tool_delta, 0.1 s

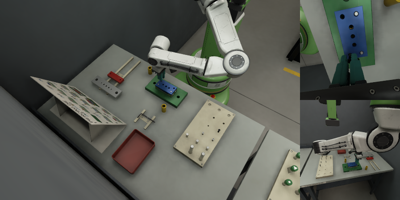R 6 897 708, 0 100 0, -61 0 -79, 9. Base. Camera 993, -5 85 53, 100 6 0

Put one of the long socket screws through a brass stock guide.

R500500505500500500491 B500500500
